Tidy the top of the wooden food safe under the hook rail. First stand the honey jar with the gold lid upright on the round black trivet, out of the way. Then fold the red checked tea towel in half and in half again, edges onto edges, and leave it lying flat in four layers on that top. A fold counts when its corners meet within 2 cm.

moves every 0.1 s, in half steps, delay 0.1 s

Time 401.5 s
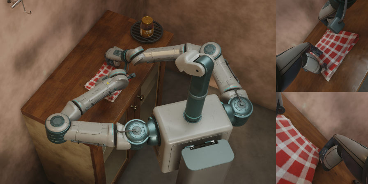C551 R469859581475593525416466543000t522545580i518550619m506537587r491531578l481532571e584800543 L471857535501600498565498424041t516463622i521407622m504406623r491468579l482468570e431802448

L503500499
hold
hold
hold
L500502500
L500504500
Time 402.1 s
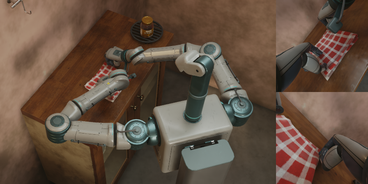C551 R469859581475593525416466543000t522545580i518550619m506537587r491531578l481532571e584800543 L471857535501600498565498424041t516463622i521407622m504406623r491468579l482468570e431802449

hold
L503502499
hold
L504500500
L505500499
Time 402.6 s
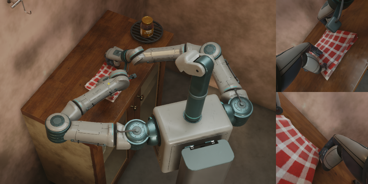C551 R469859581475593525416466543000t522545580i518550619m506537587r491531578l481532571e584800543 L472858535501600498565498424041t516462622i521407622m504406623r491468579l482468570e431802449

hold
L503502499
L503502499
hold
hold
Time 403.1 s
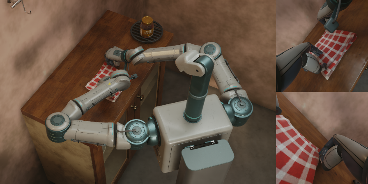C551 R469859581475593525416466543000t522545580i518550619m506537587r491531578l481532571e584800543 L473858535501600498565498424041t516462622i521407622m504405623r491468579l482468570e431802449

L500500500
hold
Le500488500
R500496500 L500496500
R502490501 L500490500
R500486500i500499500 L500486500
R500482500i500499500 L500482500
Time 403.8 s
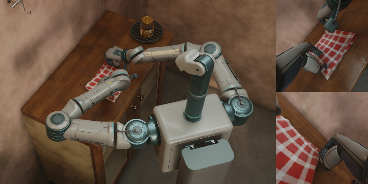C551 R469858581475594525416466543000t522545580i518550619m506537587r491531578l481532571e584799543 L473857534501600498565498424041t516463622i521407622m504406623r491468579l482468570e431800449

R500482500i500499500 L500482500
R500482500i500501500 L500484500
R500486500i500501500 L500486500
R500488500 L500486500
R502484504i500498500 L491484495500498500500
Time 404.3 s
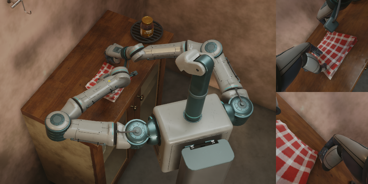C551 R469853581475593525416466543000t522545580i518550619m506537587r491531578l481532571e585796543 L473852534501600498565498424041t516463622i521407622m504406623r491468579l482468570e432799449

R505480508i500497499 L484478488500496500500
R508476510i500499500 L477474484500496500500
R512474512i500501500 L475472480500496500500
R513472513 L468470479500494500500
R515470514 L465468477500494500500
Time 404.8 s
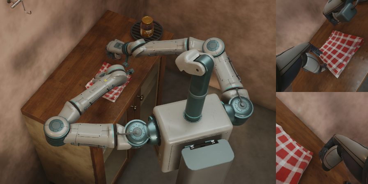C551 R471848584475593525416466543000t522545580i518549619m506537587r491531578l481532571e587792543 L468846531501600499567499426041t516463622i521407622m504406623r491468579l482468570e431800443

R520472514 L461470476500494500500
R523472516 L459474475500494500500
R525474517 L454476475500494500500e507510457
R526476518e526490504 L453476474500494500500
R528478515 L452478476499494502500
